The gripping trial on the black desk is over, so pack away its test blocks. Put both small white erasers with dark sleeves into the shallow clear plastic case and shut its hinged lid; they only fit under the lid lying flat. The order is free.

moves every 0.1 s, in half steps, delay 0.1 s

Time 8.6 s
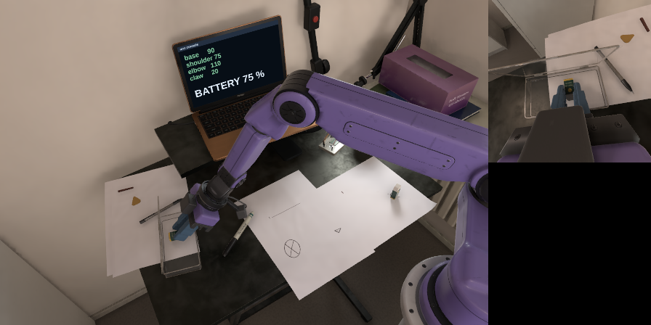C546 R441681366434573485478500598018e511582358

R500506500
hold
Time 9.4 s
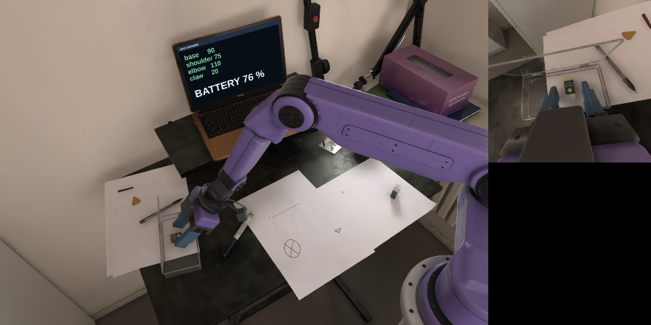C546 R441681366434573485478500598046e511582358

R508478501
R516458502
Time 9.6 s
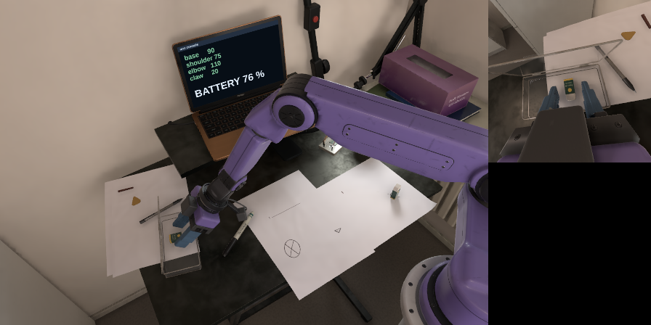C546 R442679366434573485478500598046e512580358

R530438506e520434504
R545428511500502496500
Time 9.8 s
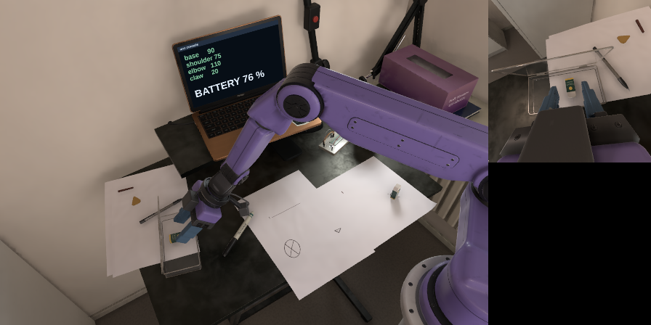C546 R444675366434573485478500598046e513578358

R564442518502508486500
R582464524503514478500
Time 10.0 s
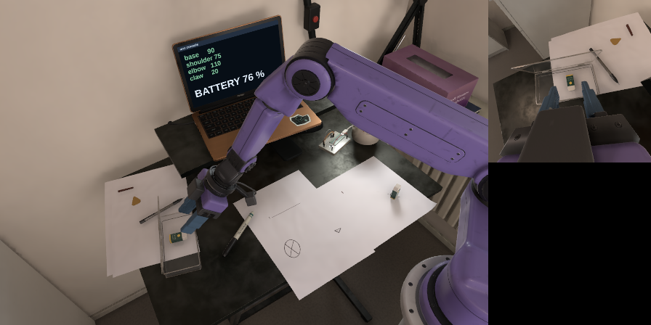C546 R449667367435575487480500598046e516568359

R587482527503518472500
R585494526504518468500
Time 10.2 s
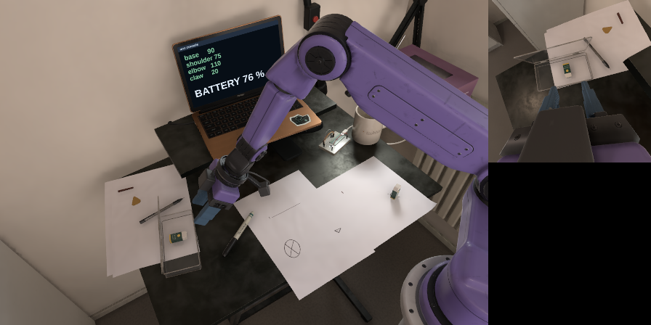C546 R459663370441581492486500599046e521561358

R584498524502518468500
R584498524502520468500
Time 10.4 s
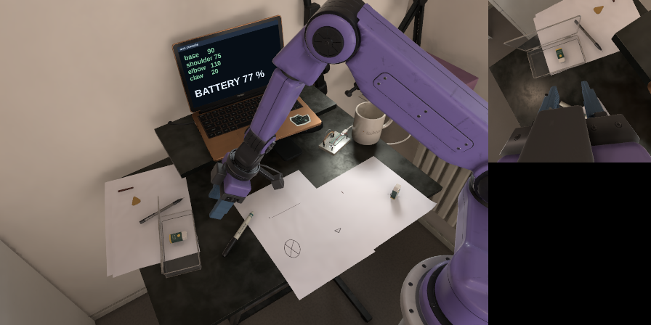C546 R468663373451587496493500600046e523555359

R582498524500520468500
R580498522500518470500
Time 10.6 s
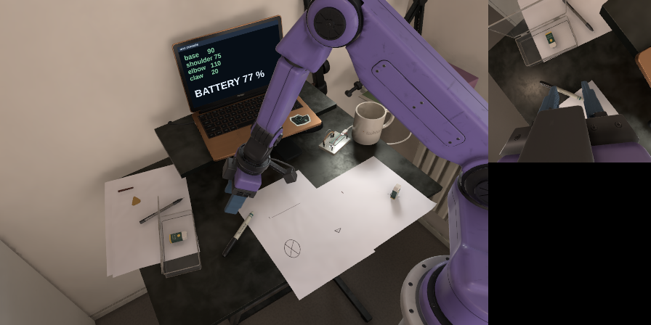C546 R477662376461592500500500600046e523550360

R567498516499514474500
R551500512498512480500
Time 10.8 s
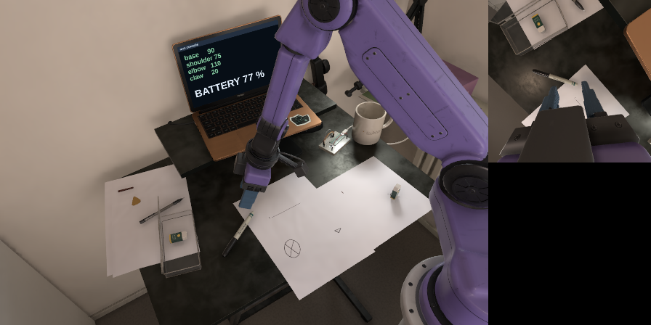C546 R487662378473596502508500600046e521543363

R543500511498510484500
R543500511498510484500
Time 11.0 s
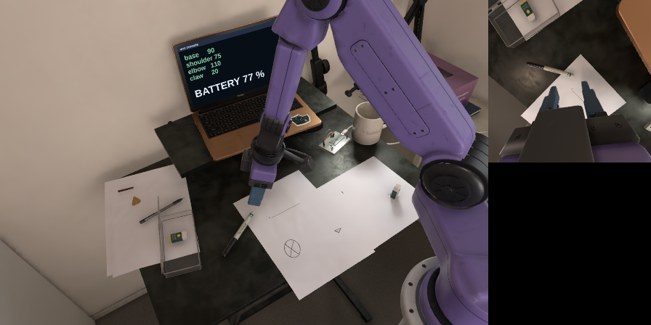C546 R492662380479598502512501599046e519542365

R539500509500510484500
R536500506500508486500
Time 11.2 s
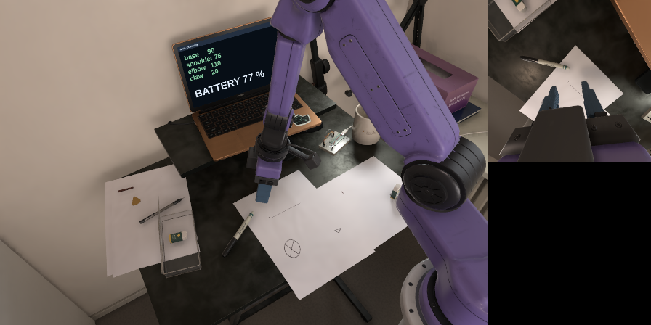C546 R496661381485599502515500599046e517540366

R534500506497508488500
R536502506498508486500
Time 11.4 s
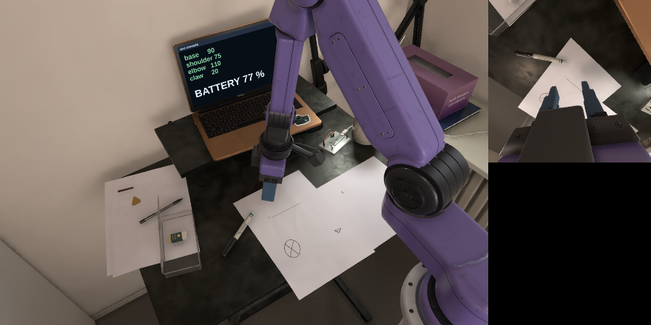C546 R499661381488599502517500598046e517540366

R537502509498508486500
R545500509496510483500
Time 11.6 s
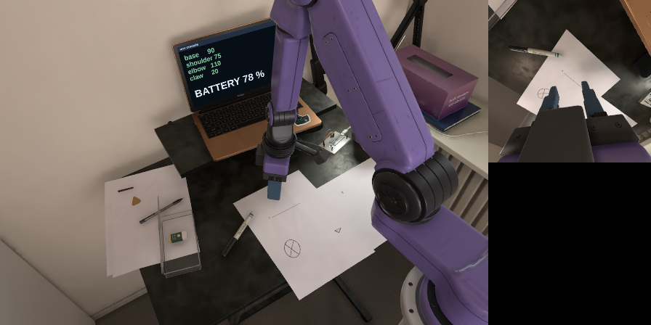C546 R504661382495600501521500598046e516539367

R553500512496512481500
R557502513496514479500
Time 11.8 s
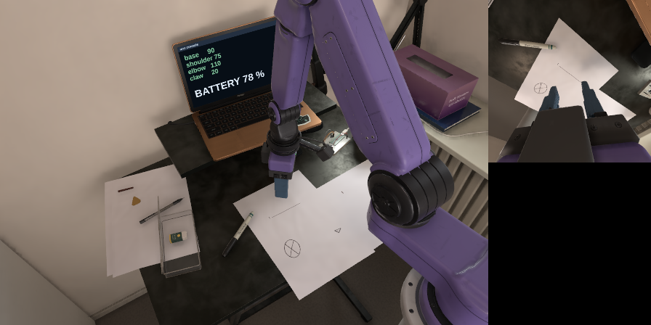C546 R509661383501600499525501597046e518539367

R567502514493516475500
R576502517491518473500
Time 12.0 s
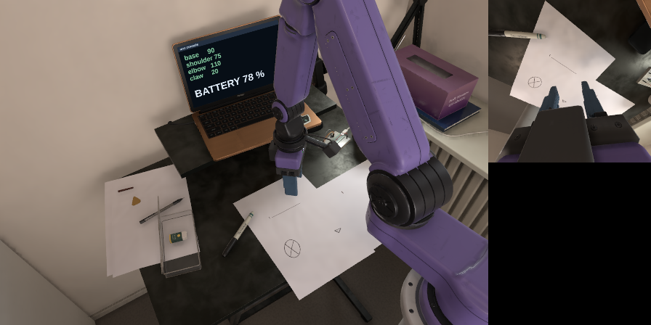C546 R514662384508600497530500596046e518540368

R582504520489520471500
R582506518489518471500
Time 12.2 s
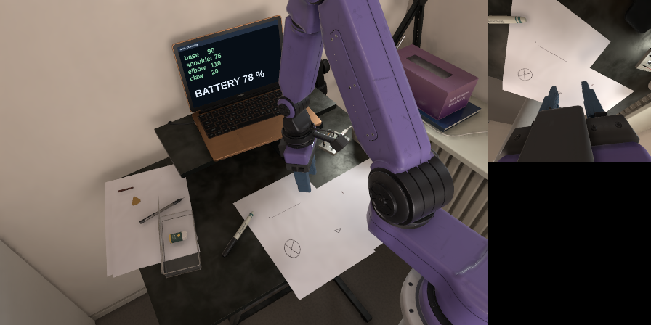C546 R523662386518598492537501593046e521541371

R583508516487518470500
R581510516487520472500
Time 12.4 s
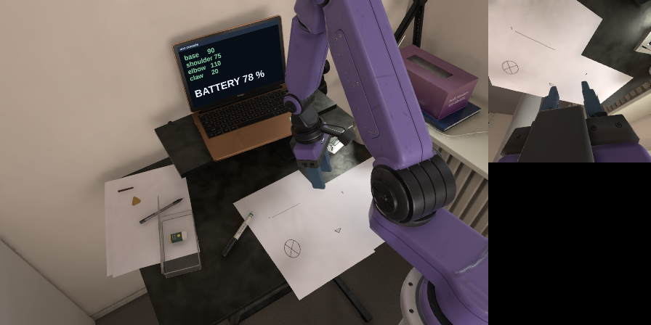C546 R532663388528595486543500590046e523544375

R581510516485520472500
R579512516485518474500
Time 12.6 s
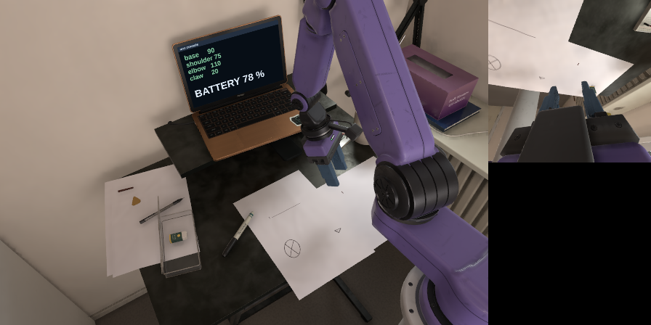C546 R541664390536591479550500587046e527547380

R579514514483518474500
R579516514483518474500
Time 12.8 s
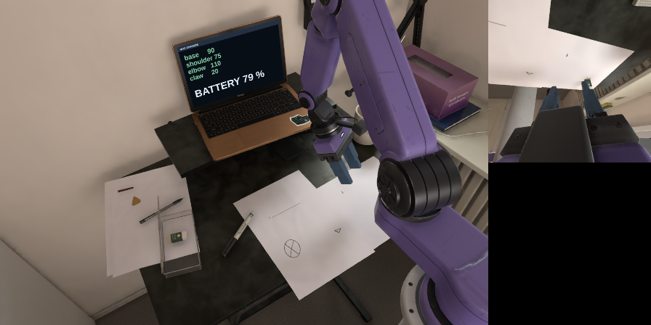C546 R553666392545583468558500582046e532555387

R575516513483518476500
R569516512482516480500
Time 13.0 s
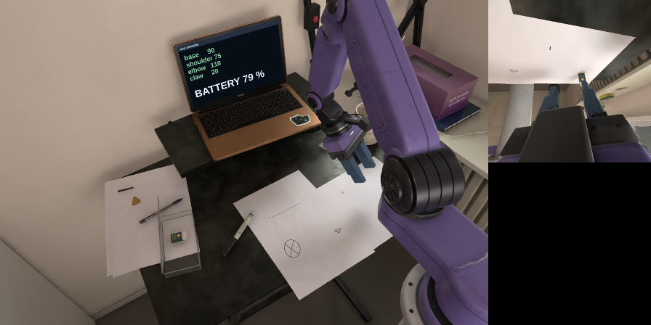C546 R559667393549578461562500578046e535558390

R553514510486514484500
R537510509491510489500
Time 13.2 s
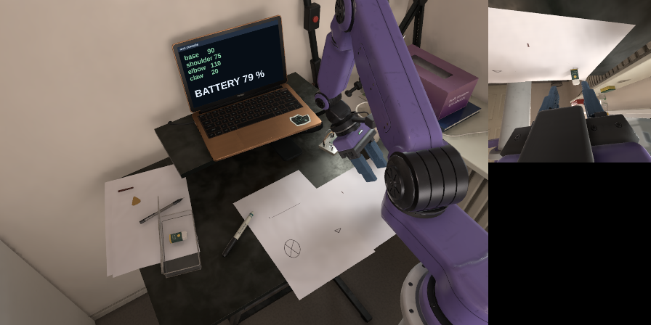C546 R567669395552570452568501573046e541567396

R520506504497504494500
hold
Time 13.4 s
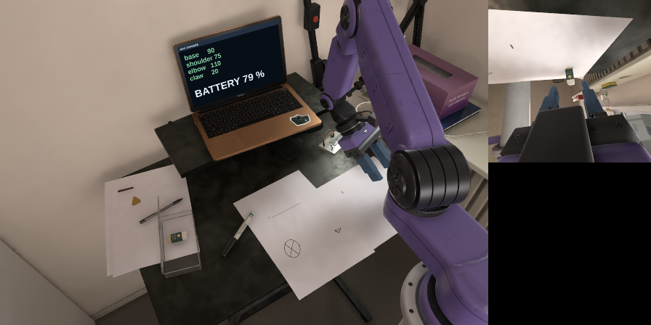C546 R570670395552568449569500572046e542568396

hold
hold
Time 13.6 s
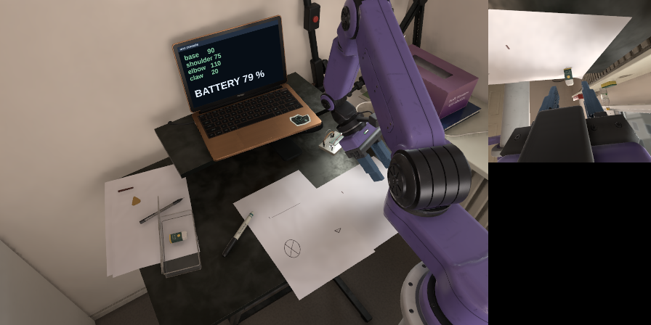C546 R570670395553568449569500572046e543569397

hold
R507512493
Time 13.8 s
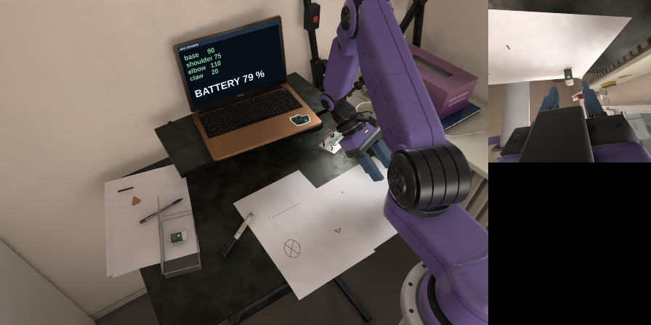C546 R570670395553568450569500572046e543569397

R514526484
R521532480
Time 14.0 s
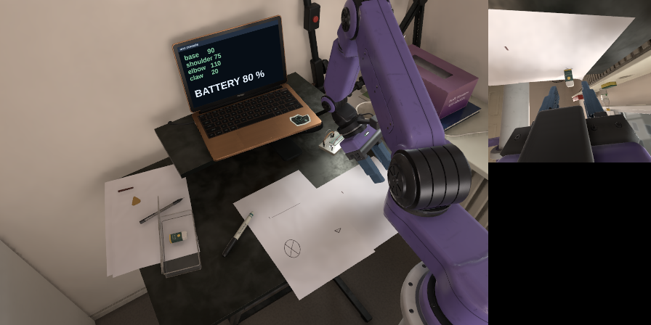C546 R571673393553568450569500572046e544571397

R521534480500498500500
R518532482
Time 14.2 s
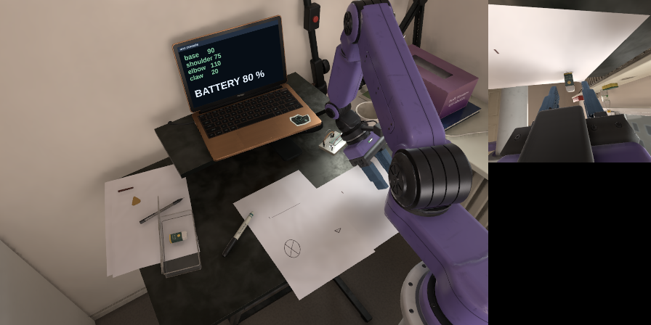C546 R574676391553568450569500573046e545573398

R514524486
R509512491
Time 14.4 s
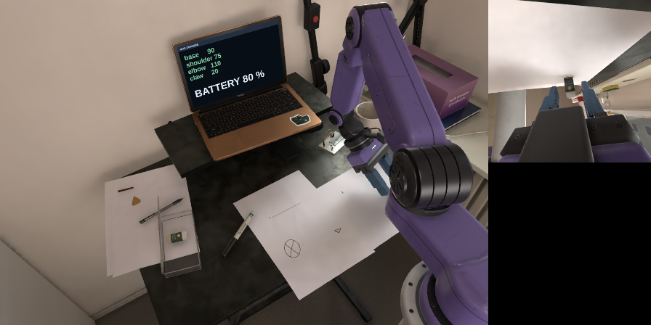C546 R575679390553568450569500573046e546575399

R502504496
hold
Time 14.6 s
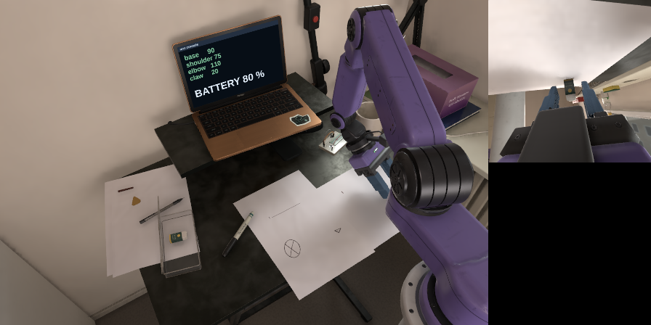C546 R576680389553568450569500573046e547576399

hold
R500500502500500500467
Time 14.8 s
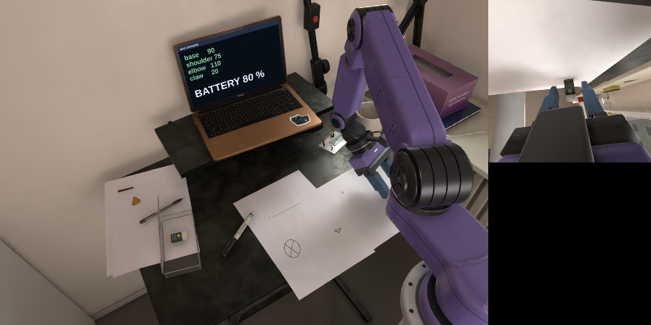C546 R576680389553568450569500573046e547576399

hold
hold
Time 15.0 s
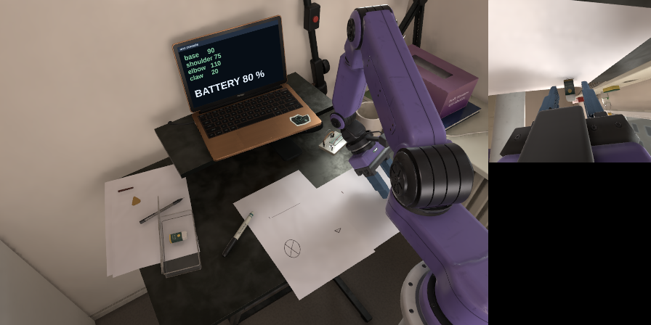C546 R576680389553568450569500573046e547576399

hold
hold
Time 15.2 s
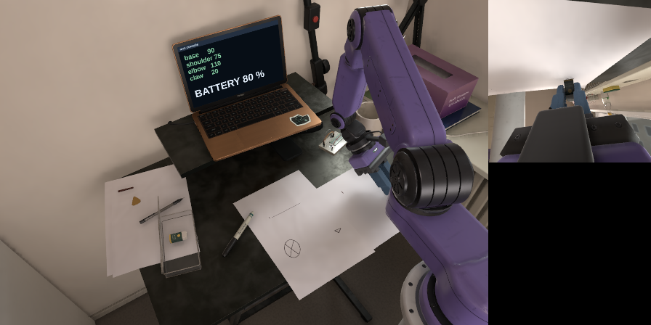C546 R576680389553568450569500573018e547576399

hold
R500498500500500500494
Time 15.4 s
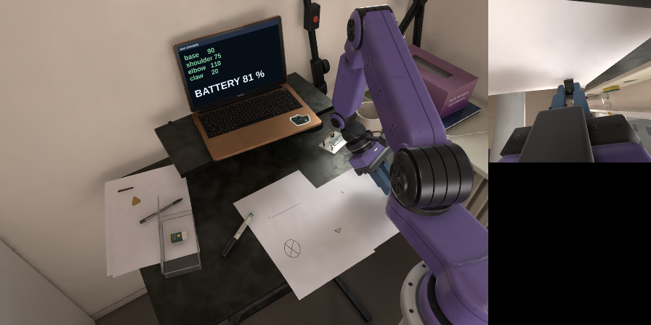C546 R576680389553568450569500573018e547576399

R498486500
R494472497
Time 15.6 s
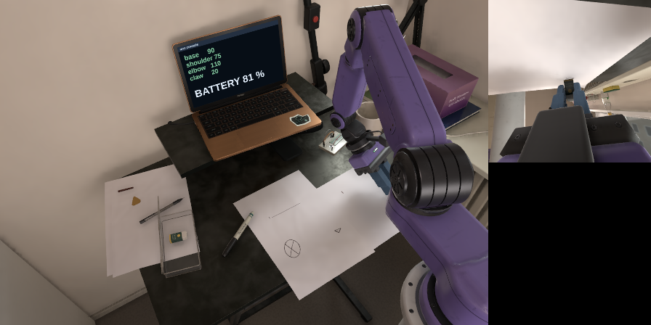C546 R576678389553568450569500573018e546575399

R486460496
R480456496
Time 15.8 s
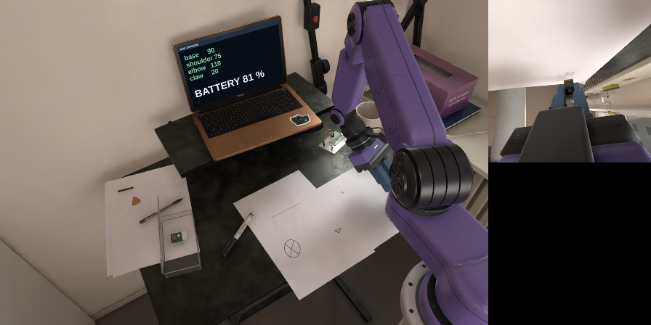C546 R575676389553568450569500573018e546573398

R481462494
R485474494
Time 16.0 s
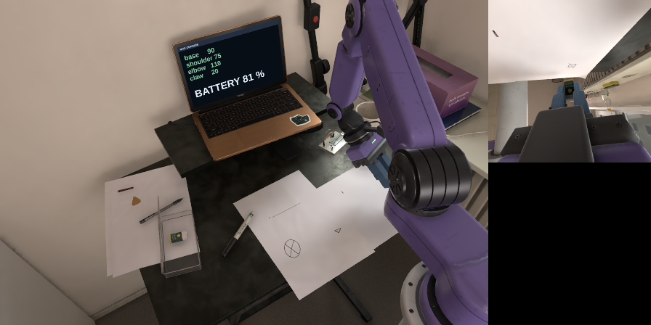C546 R573671388553568450568500573018e544568397

R490488499
hold
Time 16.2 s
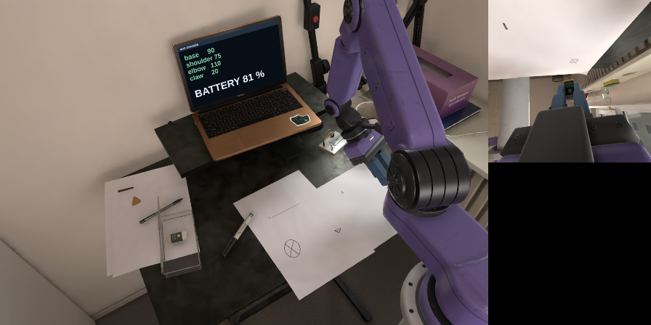C546 R571668388553568450569500573018e543565395

R500500500
hold
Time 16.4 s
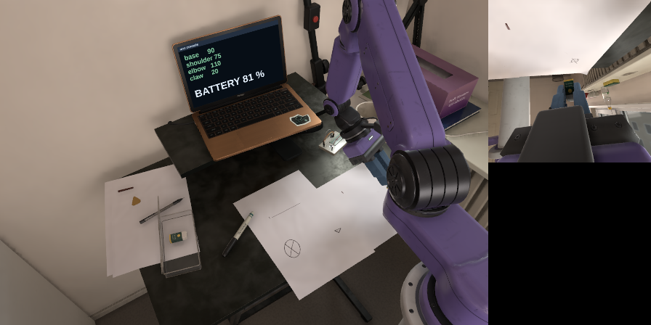C546 R571668388553568450569500573018e543565395

R498500500
R484498496503496504500
